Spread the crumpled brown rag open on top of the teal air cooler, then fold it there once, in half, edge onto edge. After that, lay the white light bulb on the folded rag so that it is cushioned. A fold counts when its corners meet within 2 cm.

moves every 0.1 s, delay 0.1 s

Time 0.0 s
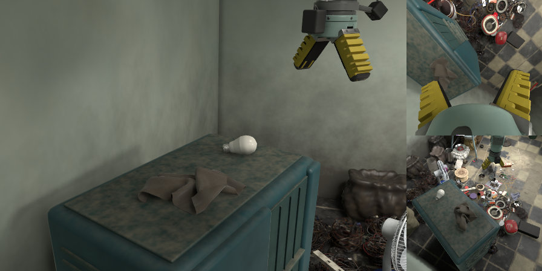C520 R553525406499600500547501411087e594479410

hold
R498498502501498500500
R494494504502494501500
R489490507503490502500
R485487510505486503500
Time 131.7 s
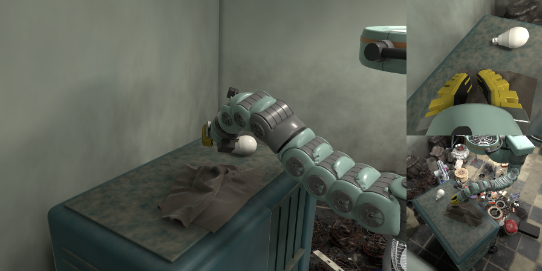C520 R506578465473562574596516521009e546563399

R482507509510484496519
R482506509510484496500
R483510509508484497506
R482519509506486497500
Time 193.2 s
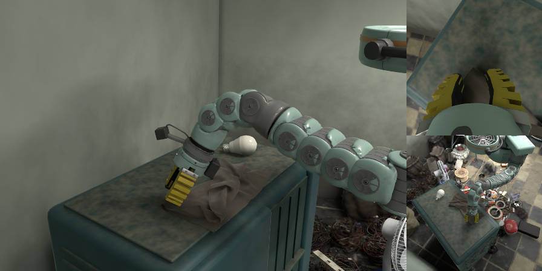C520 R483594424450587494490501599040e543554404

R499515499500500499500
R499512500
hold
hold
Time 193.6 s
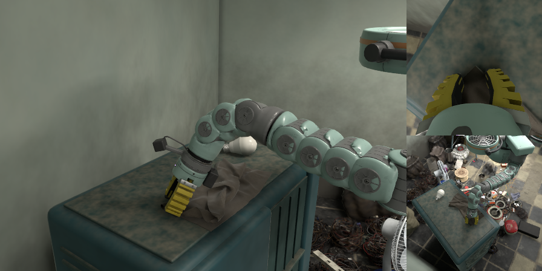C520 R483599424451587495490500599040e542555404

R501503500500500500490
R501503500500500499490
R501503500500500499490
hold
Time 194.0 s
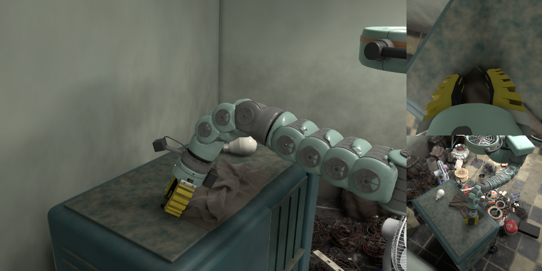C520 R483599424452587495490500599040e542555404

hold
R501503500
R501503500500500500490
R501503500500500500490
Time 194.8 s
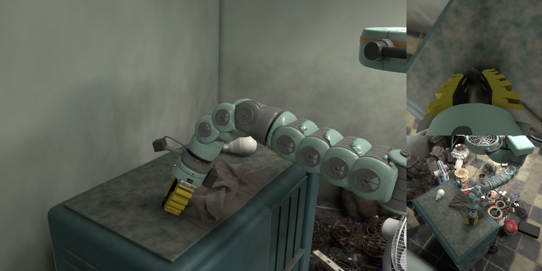C520 R483599425451587495490500599025e542555404

R501503500500500499490
R501503500500500500490
hold
hold
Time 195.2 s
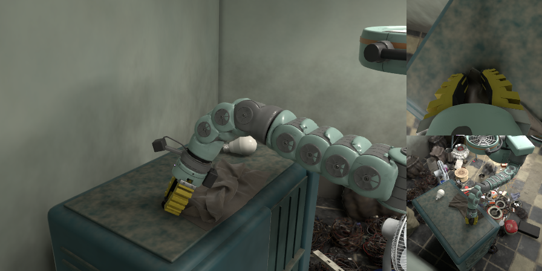C520 R483599425452587495490500599026e542555404

hold
R501502500500500500491
R501502500500500500491
R501503499500500499491
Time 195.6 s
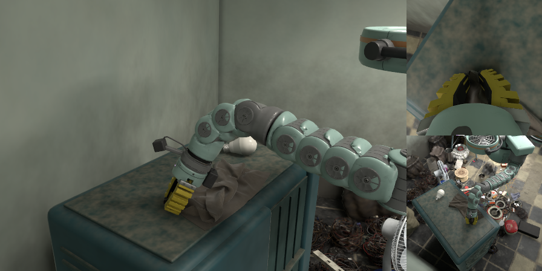C520 R483599425451587495490500599018e542556404

hold
hold
R501502500500501500494
R500502500500500500494
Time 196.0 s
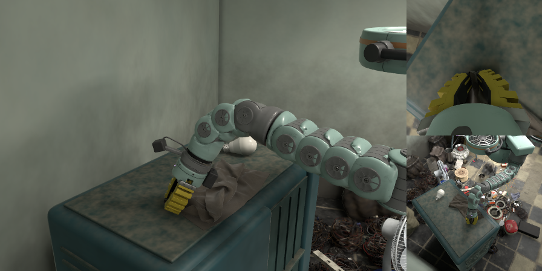C520 R483599424452588495490500599011e542555404

hold
hold
hold
hold
hold
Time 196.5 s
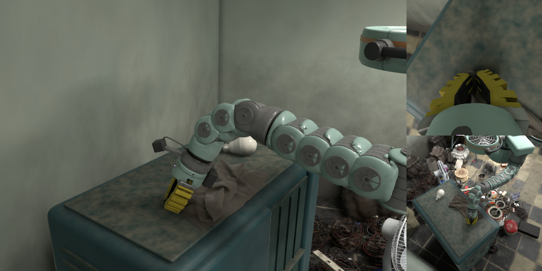C520 R483599425452587495490500599004e542555404

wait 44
R503494499499500502500
R506484497499500504500
R508476496499499506500e510513500
R508473496499499507500e513509503
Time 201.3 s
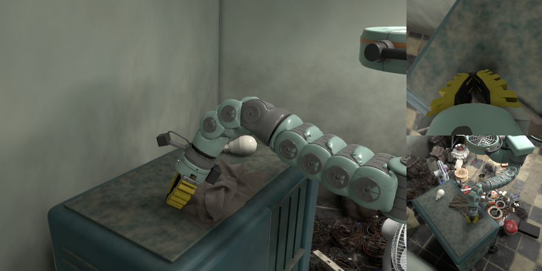C520 R484594424448585495490500599004e543557403

R511473496499499507500
R513472493499498506500
R515471493499497505500e514492497
R516471493499498506500e515490497
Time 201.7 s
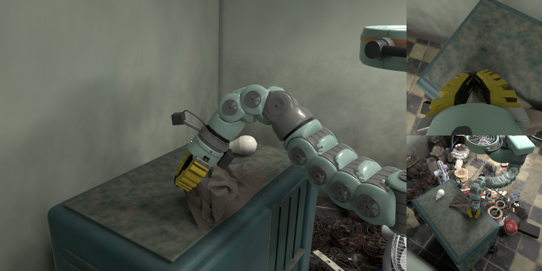C520 R490582422440580493488499599004e550560404

R518472491498498506500e520495504
R519472492499498507500e524499512
R521476492498499508500e527504516
R523476491498499508500e530503518
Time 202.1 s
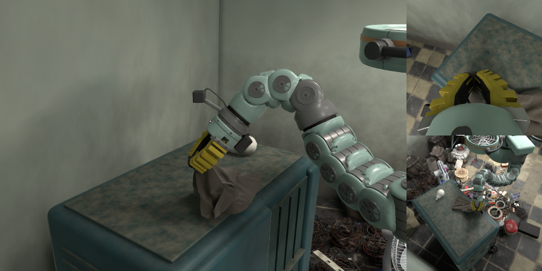C520 R499569418431572491486499599004e561558407

R521480490498499507500e528503518
R518483492497499507500e525501516
R511489495e516501511
R505496498e506500505
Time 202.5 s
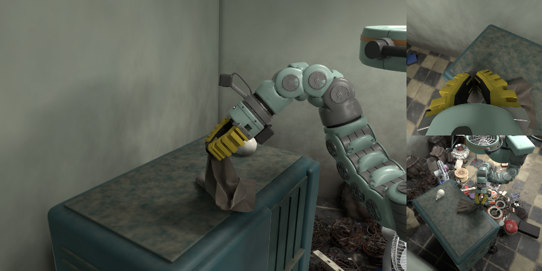C520 R506562415425565489485499599004e570559412

hold
hold
hold
hold
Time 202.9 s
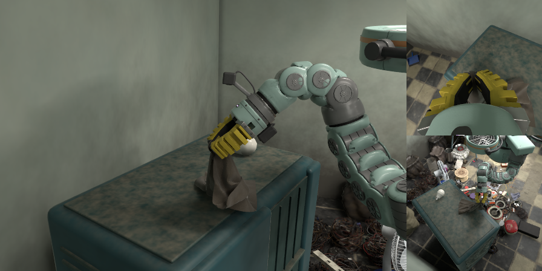C520 R507562415425565488485500599004e572559413

R500500500500500501500
hold
hold
hold
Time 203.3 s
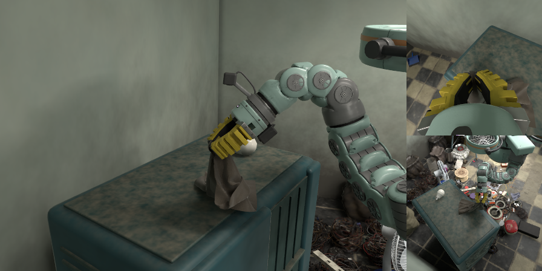C520 R507562415424564488485500599004e572559413

hold
hold
hold
hold
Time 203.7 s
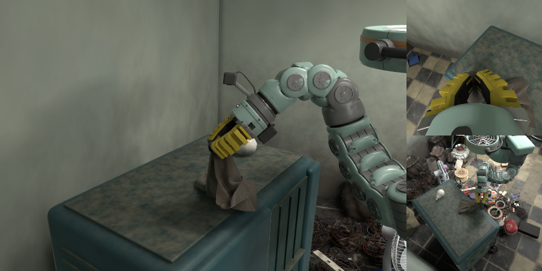C520 R507562415424564488485500599004e572559413

hold
R494505495500499498500
R488511491501498496500
R484514488501497495500
R484514489501497495500
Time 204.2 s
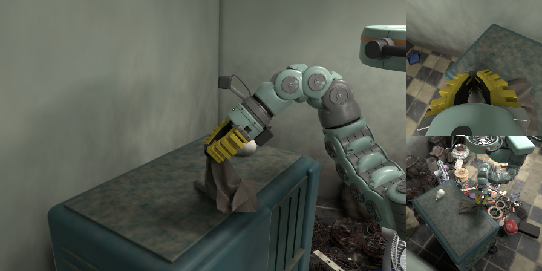C520 R504564413426566487483500599004e569560412

R483515490501497495500
R483516493502498495500
R482516495501499496500
R482516496501499496500e481500483
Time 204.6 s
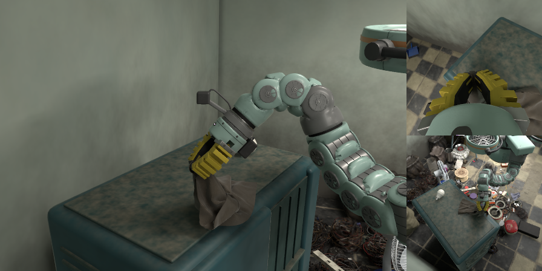C520 R497571409432572485479500598004e560561406

R482516497502499496500
R482516498501500496500
R482515499501500497500
R483515500501501497500
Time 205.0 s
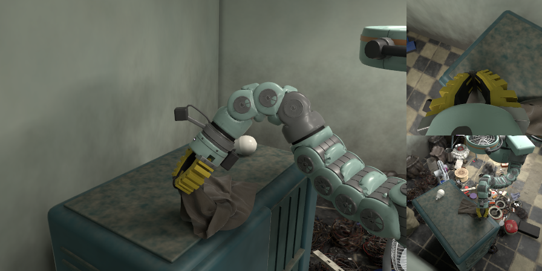C520 R488579407438577485477501597004e549561399

R484514501501501498500
R485514501501501498500
R485513502501502499500
R485514502501503499500
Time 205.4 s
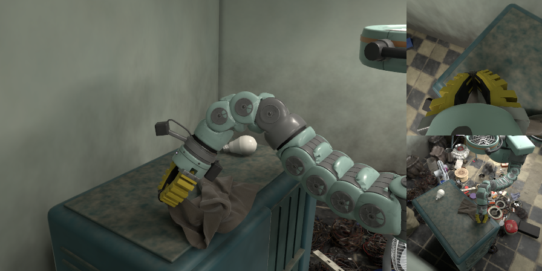C520 R481585407441580486477501597004e545561396

R486513502501503498500
R487513502501503498500
R488513502501503498500
R489512502500503499500
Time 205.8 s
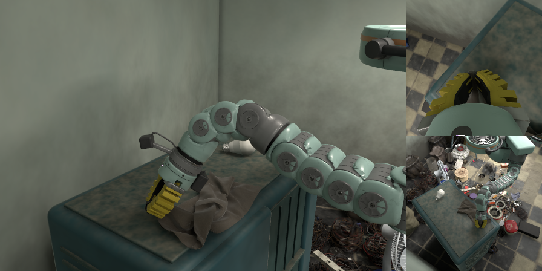C520 R475591407444582488480500598004e540558394

R490510503500503499500e494492503
R491509502500503499500e495492507
R495506502500503499500e497492506
Re499496503
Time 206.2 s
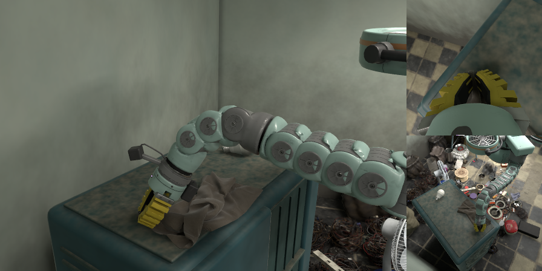C520 R471596407446584491483500599004e537553395

R499502501
hold
R500500501
hold
